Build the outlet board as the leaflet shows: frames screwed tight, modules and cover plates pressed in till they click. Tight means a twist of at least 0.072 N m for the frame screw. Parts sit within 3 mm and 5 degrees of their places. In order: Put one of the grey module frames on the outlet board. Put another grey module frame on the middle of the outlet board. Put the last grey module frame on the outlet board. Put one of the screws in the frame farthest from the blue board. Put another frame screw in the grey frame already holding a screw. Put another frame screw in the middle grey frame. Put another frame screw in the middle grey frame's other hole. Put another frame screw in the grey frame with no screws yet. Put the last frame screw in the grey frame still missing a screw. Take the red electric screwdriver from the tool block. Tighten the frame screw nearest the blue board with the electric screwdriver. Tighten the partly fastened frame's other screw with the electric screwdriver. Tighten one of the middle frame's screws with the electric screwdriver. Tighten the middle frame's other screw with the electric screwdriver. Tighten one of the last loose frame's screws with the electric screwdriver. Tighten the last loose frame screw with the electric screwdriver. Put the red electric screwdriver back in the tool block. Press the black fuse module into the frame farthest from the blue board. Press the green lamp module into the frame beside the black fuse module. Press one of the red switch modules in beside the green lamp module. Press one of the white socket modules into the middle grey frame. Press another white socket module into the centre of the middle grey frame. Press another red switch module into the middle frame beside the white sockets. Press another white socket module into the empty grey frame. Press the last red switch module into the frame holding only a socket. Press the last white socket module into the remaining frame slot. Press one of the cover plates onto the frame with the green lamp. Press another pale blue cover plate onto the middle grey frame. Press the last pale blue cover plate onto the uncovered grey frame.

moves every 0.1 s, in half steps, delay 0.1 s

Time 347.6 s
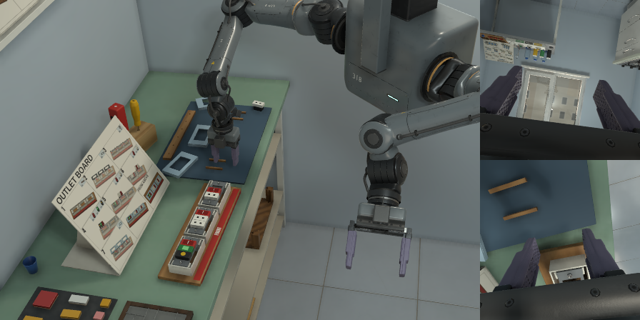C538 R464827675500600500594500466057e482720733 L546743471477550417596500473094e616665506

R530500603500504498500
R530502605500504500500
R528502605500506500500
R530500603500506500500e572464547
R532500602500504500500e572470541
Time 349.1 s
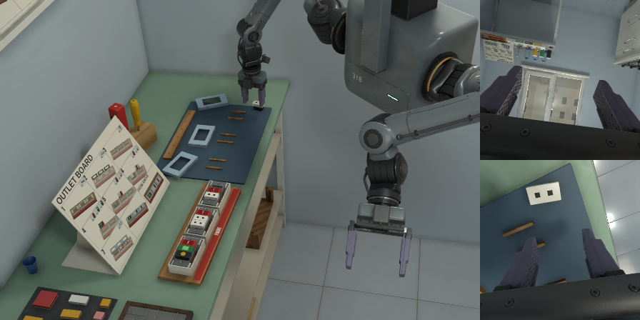C538 R490828761500600500589499454057e530695761 L546743471477550417596500473094e616665506

R520524560
R509528531
R503520512
hold
hold
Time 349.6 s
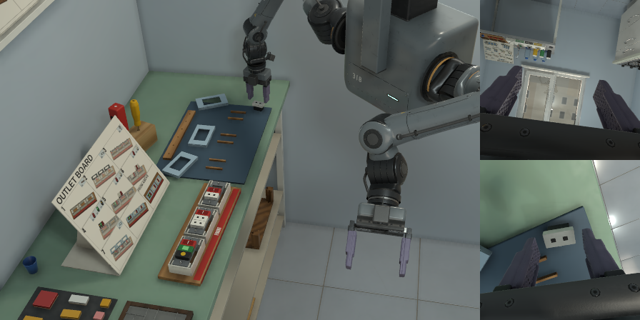C538 R493834773500600500588500452057e529697762 L546743471477550417596500473094e616665506

hold
hold
hold
R500510502
R500520504
R500520502
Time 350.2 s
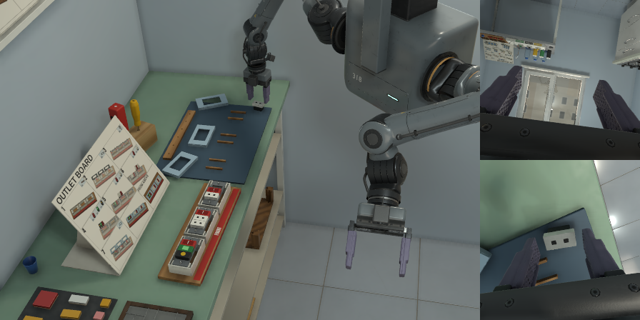C538 R493835773500600500588500452057e528698761 L546743471477550417596500473094e616665506

R500516502
R498512502
R500508500
R500506500500500502500
hold
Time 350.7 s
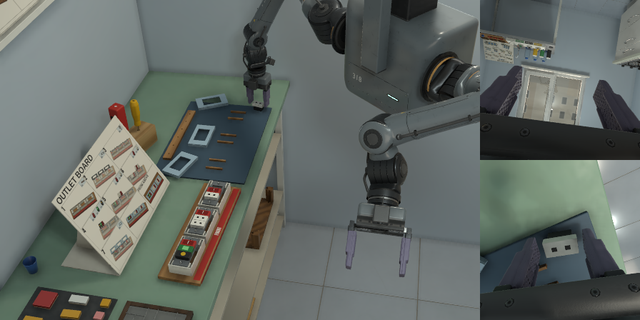C538 R493839773500600500588500452057e525701761 L546743471477550417596500473094e616665506

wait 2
R500500502500500500460
R500500502500500500460
R500500500500500500460
R500500498500500500460
R500500500500500500490
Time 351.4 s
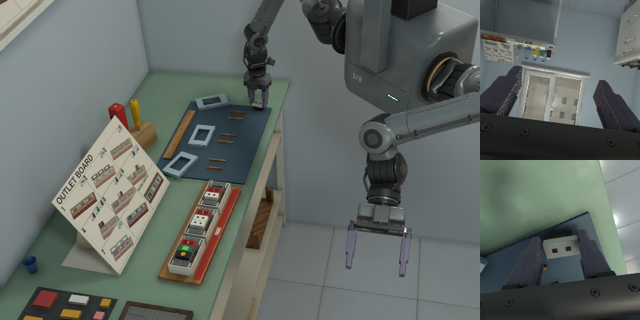C538 R493839773500600500588500452043e525701761 L546743471477550417596500473094e616665506

R502500500500500500490
R502496500500500500490e510502503
R500488502
R500478502
R502466500
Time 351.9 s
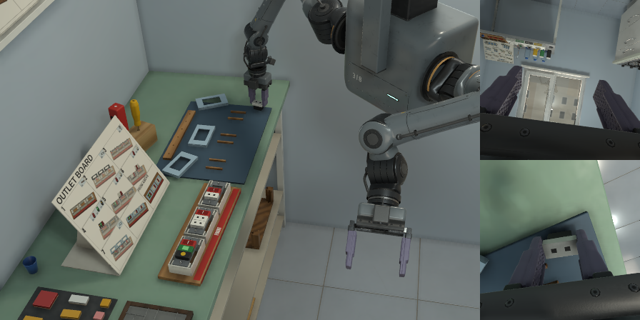C538 R493838773499600500588501452042e527701762 L546743471477550417596500473094e616665506

R502464498
R500468500
R500480500
R500492500
hold
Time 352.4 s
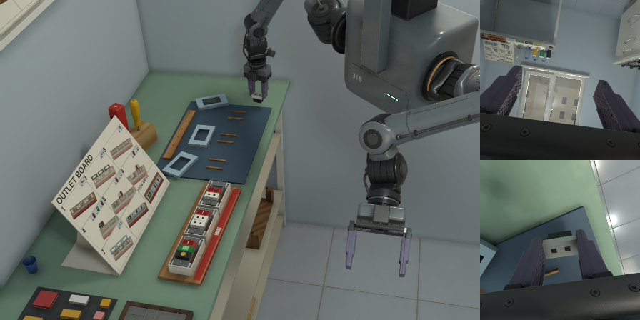C538 R494830773499600500588501452042e532695762 L546743471477550417596500473094e616665506

hold
hold
R499478492
R494460477
R485464450500498498500
R474476421500496498500
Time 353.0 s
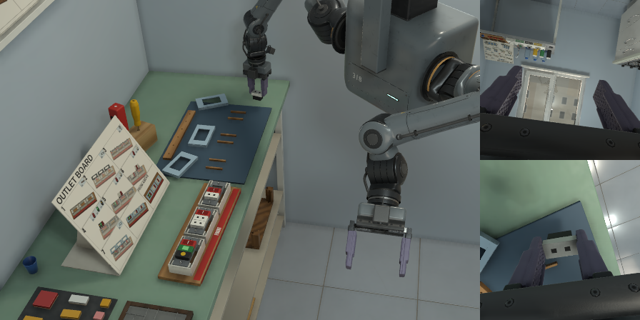C538 R493826772499600500588501452042e534692762 L546743471477550417596500473094e616665506

R469488407500494500500e490506499
R467496402500494500500
R468500398498496500500
R468500398498496500500
R470500401500494500500
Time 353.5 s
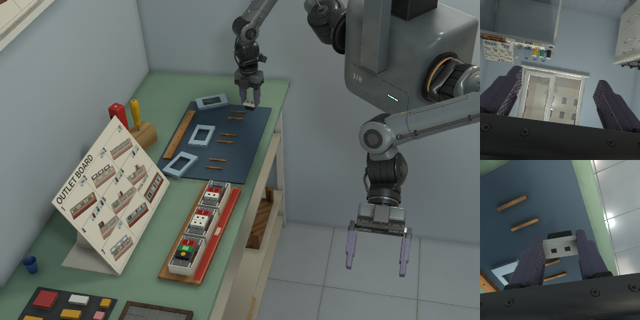C538 R485821746500600500590500456042e529693761 L546743471477550416596500473094e616665506

R470502401
R470502399500496500500
R470500401500494500500
R470500401
R467500402500496500500
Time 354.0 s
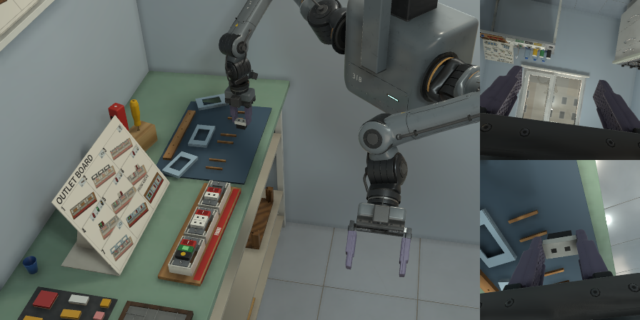C538 R477822718500600500592500460042e514701757 L546743471477550416596500473094e616665506

R469500405500494500500
R471500405500494498500
R473498405500496498500
R471498403500496500500
R470498401500496500500
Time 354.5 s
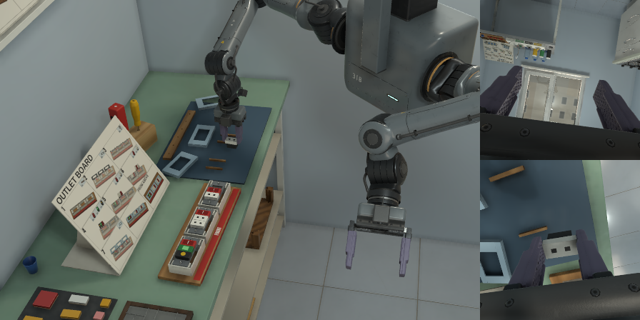C538 R469821691501600500593500464042e495713747 L546743471477550416596500473094e616665506

R472498401500496500500
R471500403500494500500e439528428
R471500403
R469500407500496502500
R472506413500496500500
